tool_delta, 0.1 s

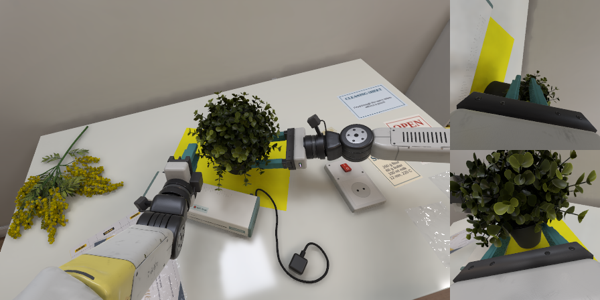R 28 550 435, -95 26 19, 20 0 98, 80. L -136 488 394, 8 32 94, 2 -95 32, 23. Camera 678, -8 77 63, 99 10 0

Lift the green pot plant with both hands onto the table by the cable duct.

R503530481497501502499 L472516533499496502477
